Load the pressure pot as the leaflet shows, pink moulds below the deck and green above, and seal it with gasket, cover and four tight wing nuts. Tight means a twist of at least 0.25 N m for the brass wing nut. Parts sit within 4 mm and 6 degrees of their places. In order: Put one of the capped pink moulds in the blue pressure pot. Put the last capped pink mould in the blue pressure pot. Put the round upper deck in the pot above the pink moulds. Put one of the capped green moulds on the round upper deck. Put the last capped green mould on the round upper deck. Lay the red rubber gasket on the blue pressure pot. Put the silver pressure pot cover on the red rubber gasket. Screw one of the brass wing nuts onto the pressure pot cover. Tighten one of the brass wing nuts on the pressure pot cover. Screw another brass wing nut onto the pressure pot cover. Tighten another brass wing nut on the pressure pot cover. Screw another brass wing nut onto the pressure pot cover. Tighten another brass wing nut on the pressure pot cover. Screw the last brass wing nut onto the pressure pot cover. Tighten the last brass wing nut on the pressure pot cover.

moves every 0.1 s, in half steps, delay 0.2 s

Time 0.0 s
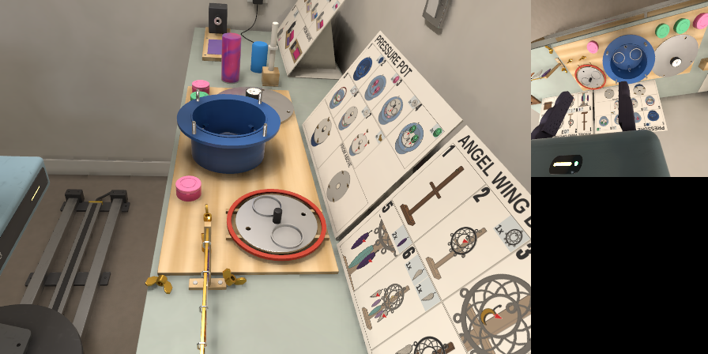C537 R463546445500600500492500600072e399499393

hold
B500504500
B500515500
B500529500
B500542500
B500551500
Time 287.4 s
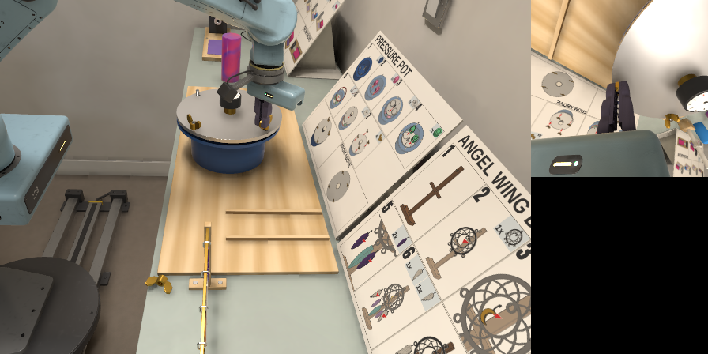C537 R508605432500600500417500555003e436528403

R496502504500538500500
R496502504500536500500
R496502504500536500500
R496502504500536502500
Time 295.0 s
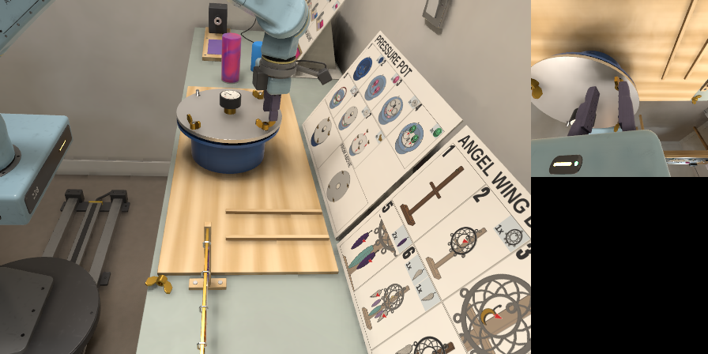C537 R513602435500600500528500404030e436525433

R500496498500418500500e499500472
R500500498500398500500
R500500502500396500500
R500500500500396500500
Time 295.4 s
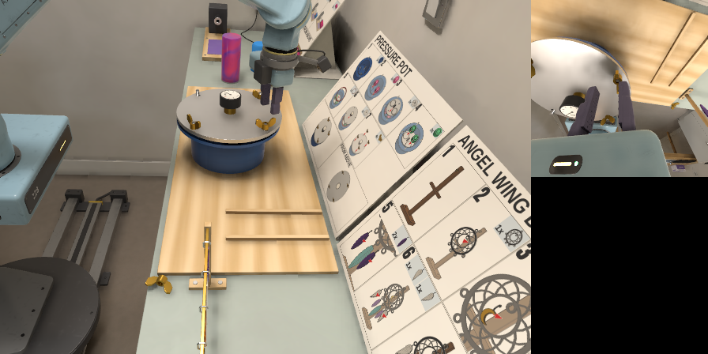C537 R513599434500600500557500418030e435524430

R500502498500396500500
R500502500500398500500e503504470
R500502500500398500500
R500500500500396500500
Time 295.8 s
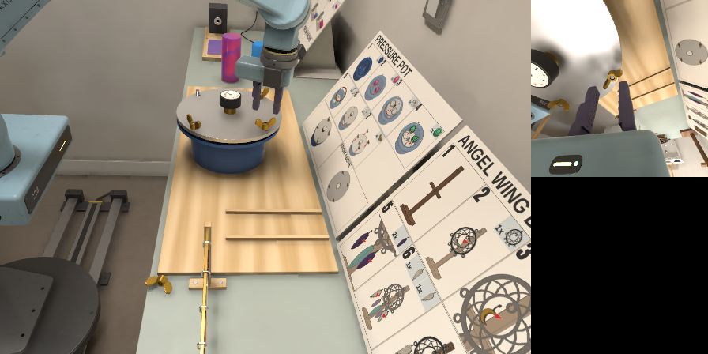C537 R513599434500600500599500483030e436524425

R500502502500396500500
R500500500498394500500
R500500500498396500500
R500500500500398500500e503510474
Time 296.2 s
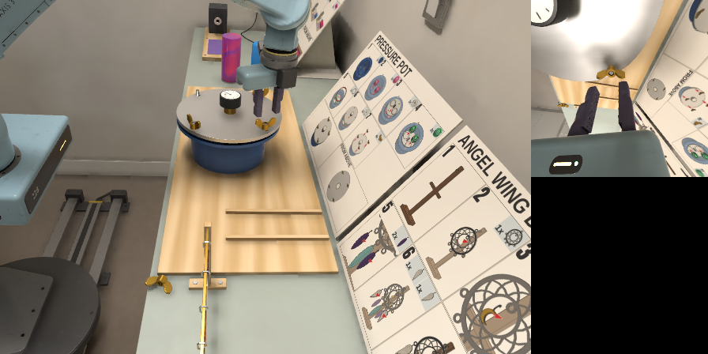C537 R513599434500600501582499558030e436525419

R500500500500396500500
R500500498500396500500
R500500502500396500500
R500500500500396500500
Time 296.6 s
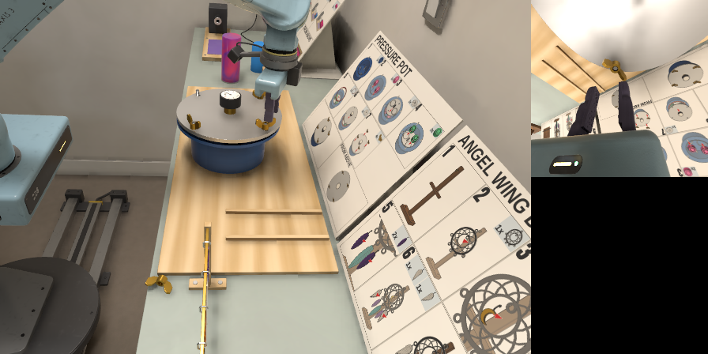C537 R514599434500600500517500598030e437527414

R500500500500394500500e505510476
R500500500500396500500
R500502500500398500500
R500500502500394500500
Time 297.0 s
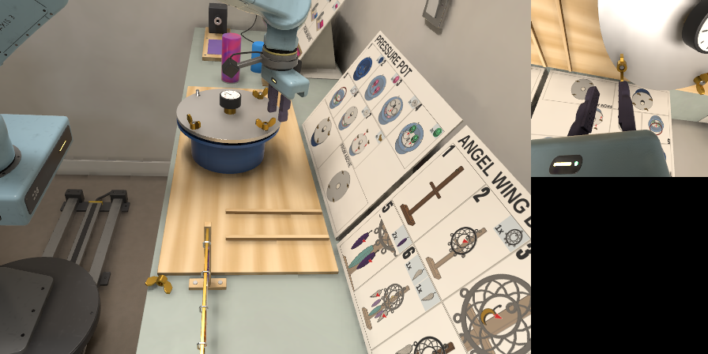C537 R514599434500600500450500587030e438529410

R500500500500396500500
R500500498500396500500e503512478
R500500500500396500500
R500500500502400500500
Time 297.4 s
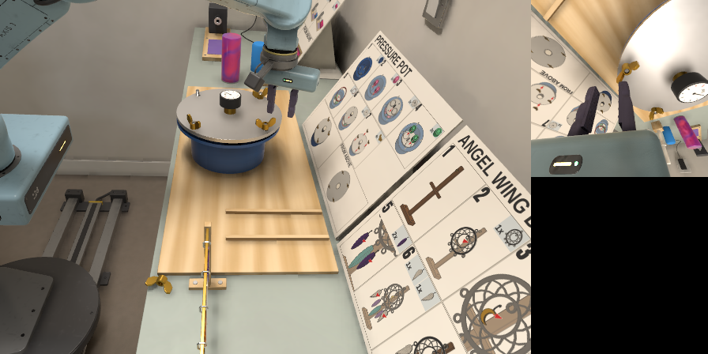C537 R514599434500600500401500517030e439531407

R500500500502400500500
R500500498500400500500
R500500500500400500500
R500500500500402500500e504512482
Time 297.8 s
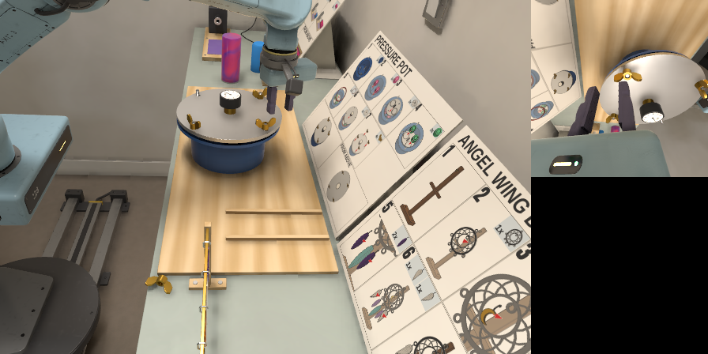C537 R514599434500600500417500444030e440533403

R500500498500402500500
R498502498500432500500
R494504497500470500500
R491508493
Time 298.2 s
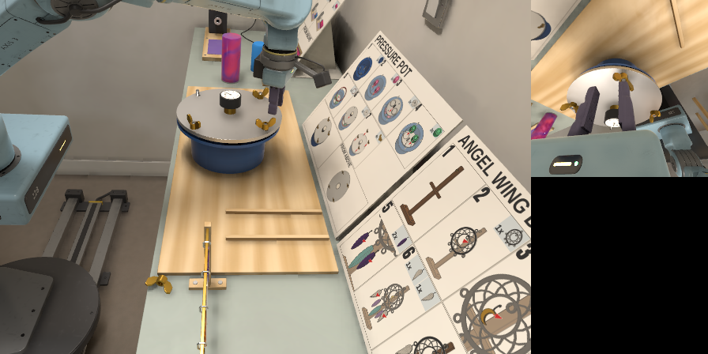C537 R513599434500600500478500402030e440535400

R485510490
R485514492
R489518493
R492526497
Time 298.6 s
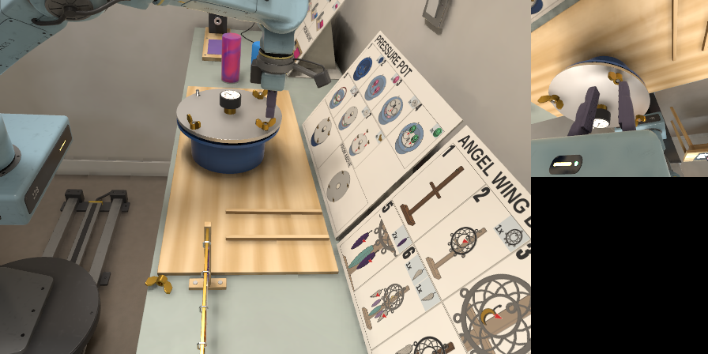C537 R512600433500600499491499400030e439535398

R496528500
R500522502
R502512502
hold
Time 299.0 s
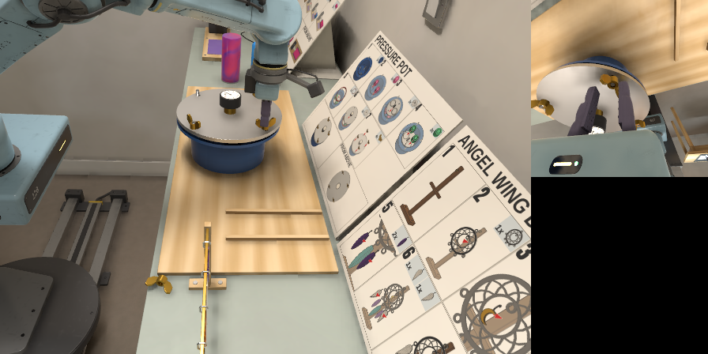C537 R510606432500600500491500400030e439535396

R500502502
hold
hold
R500500500500500500470
hold
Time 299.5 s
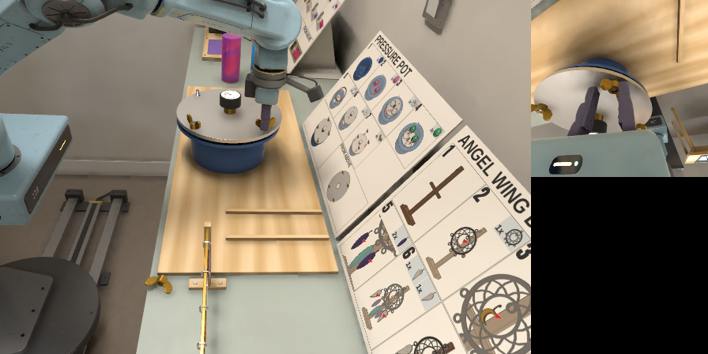C537 R510607432500600500491500400030e440536396

hold
hold
hold
hold
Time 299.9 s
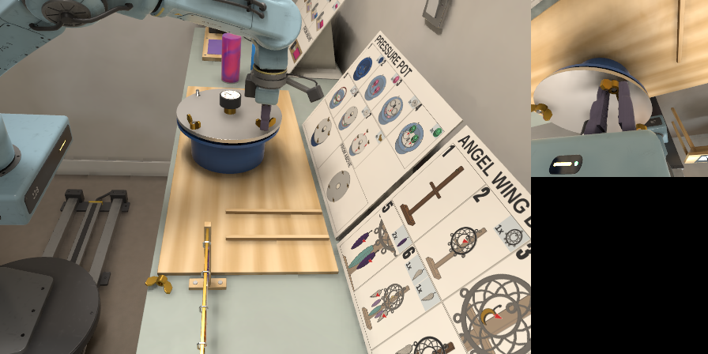C537 R510607433500600499491499400014e439536396

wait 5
R500500498
hold
hold
R500500498500508500500
R500500500500518500500
R500500500500528500500
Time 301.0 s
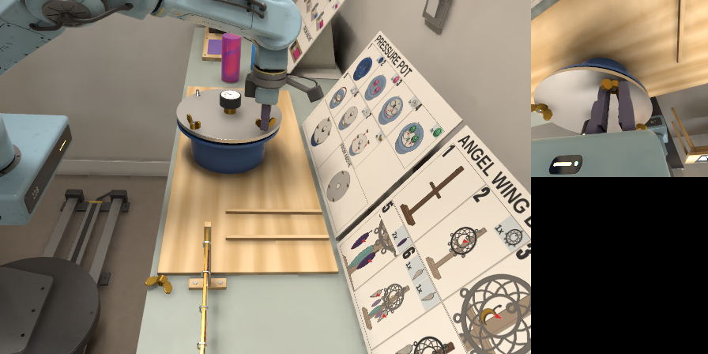C537 R510607433500600500491500400014e440536396

R498500500500534500500
R498500500500536500500e498500500
R498500500500538500500
R498500500500538500500
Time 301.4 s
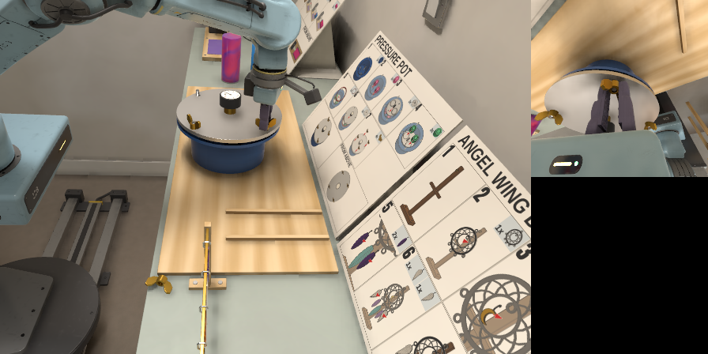C537 R509607433500600500473500404014e439535397

R498500500500538500500
R498500500500538500500
R498498500500540500500
R498498500500538500500
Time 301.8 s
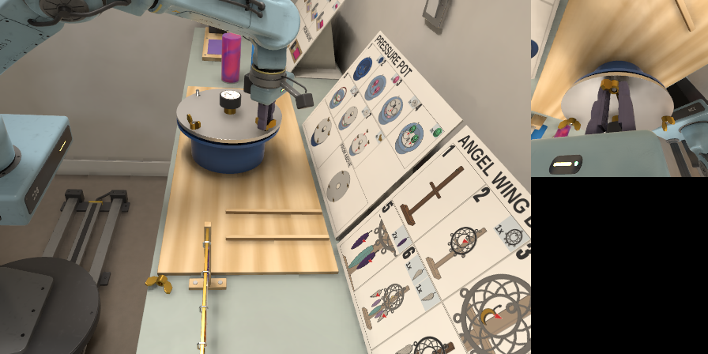C537 R509607433500600500447500415014e439535397

R498500500500538500500
R498498498500538500500
R498498498500540500500
R498500500500540500500e500498502
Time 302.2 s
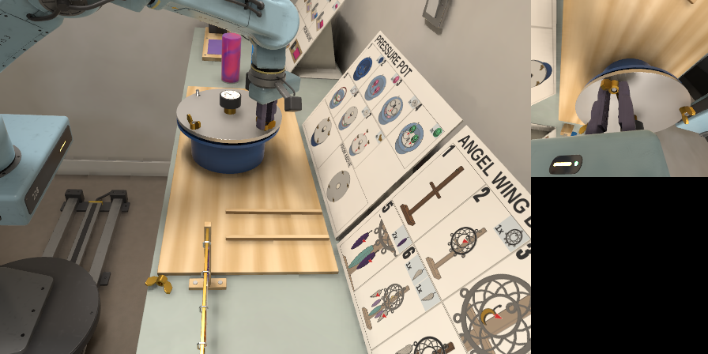C537 R509607433500600500428500431014e438533399

R498500500498538500500
R498500500498538500500
R498498500500538500500
R498498500500538500500
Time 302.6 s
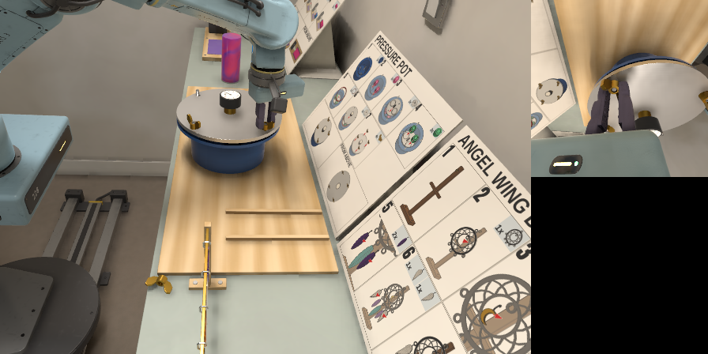C537 R509607434500600501411500455014e438533400

R498498500500538500500
R498498500500540500500
R500498500498538500500
R500498500498538500500
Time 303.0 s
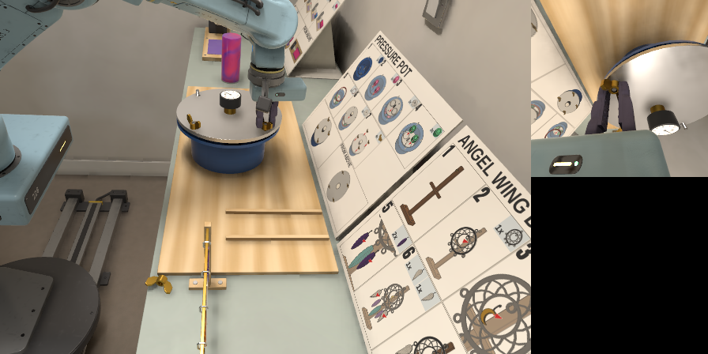C537 R509607434500600501401500485014e438531402

R500498500500538500500e500498504
R500498500500540500500
R500498500500540500500
R500498500500538500500
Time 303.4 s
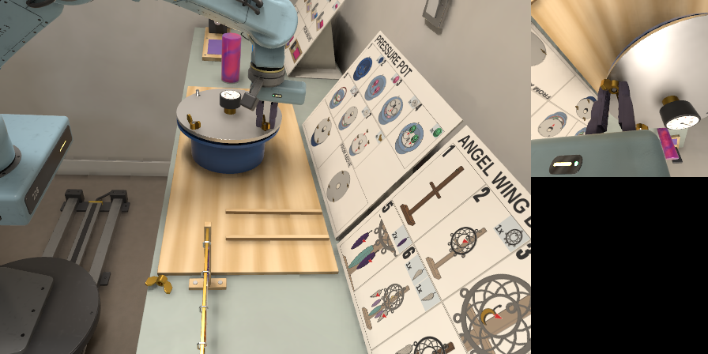C537 R509607435500600500400500510014e437531403

R500498500500538500500
R500498500500538500500
R500498500500538500500
R500498500500538502500
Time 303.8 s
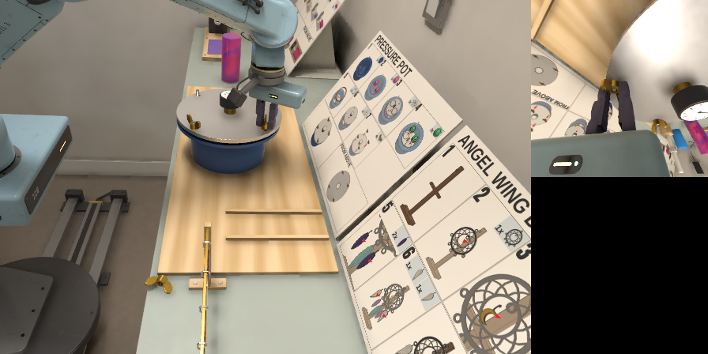C537 R509607435500600501409500541014e437530405

R500498500500538502500
R500498500500538500500e500498504
R500500500500540500500
R500500498500538500500
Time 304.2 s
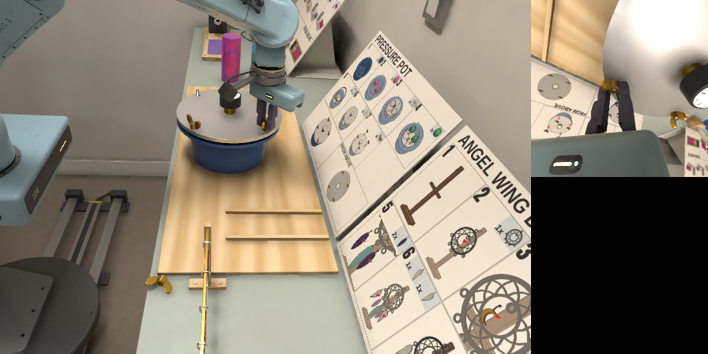C537 R509607435500600501422499562014e437529407

R498498498500538500500
R500498498500538502500
R500498500498540502500
R500498500498540500500
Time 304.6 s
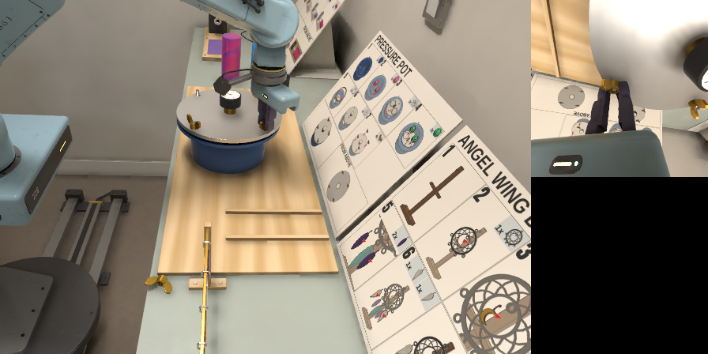C537 R510607436501600501445499583014e437528409

R498498500500538500500
R498500498500538502500
R498500498500538502500
R498500500500538500500
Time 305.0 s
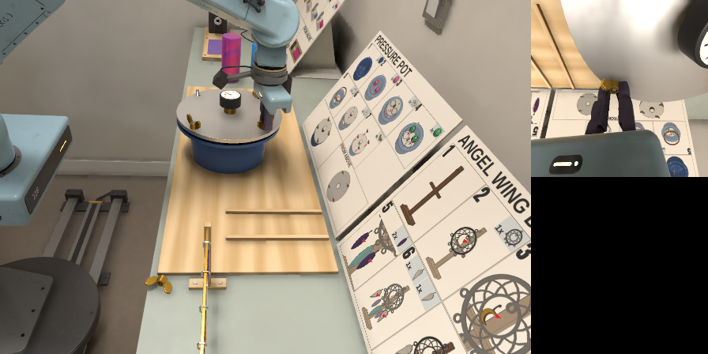C537 R510607436501600501471500596014e437528411

R498500500500538500500e500498502
R498500498500532502500
R498500498500522502500
R498500500500512502500
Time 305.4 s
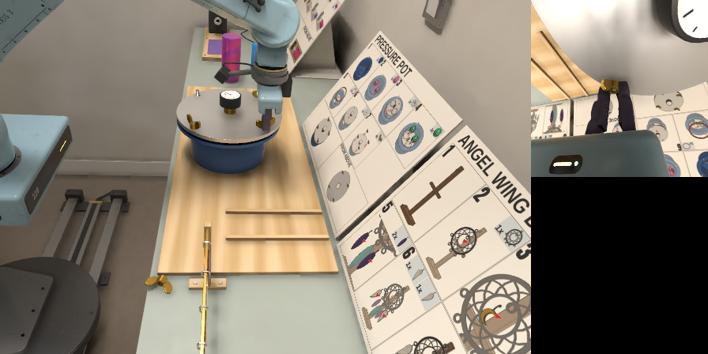C537 R510607436501600500499500600014e437527413

hold
R496500500
hold
R496500500500502502500
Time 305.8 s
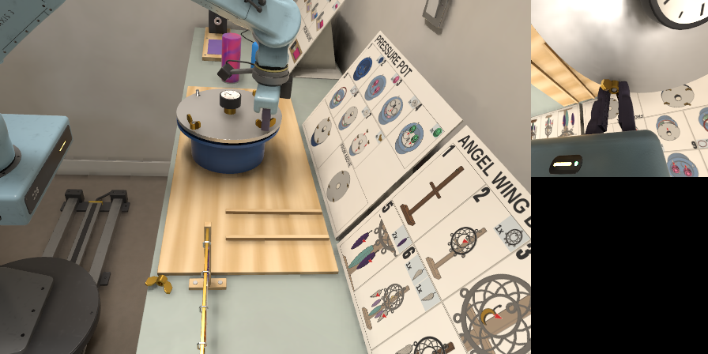C537 R511607436501600500509499600014e437527413

R498500500500508502500
R498500500500516500500
R498498500500526500500
R498498500500534502500
R498498500500538502500
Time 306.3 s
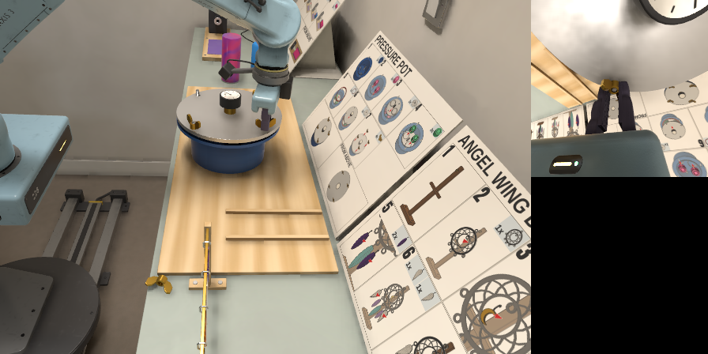C537 R511607436501600500515499599014e437527414

R498498500500538502500
R498498500500538502500
R498498500500538502500
R498498500500538500500
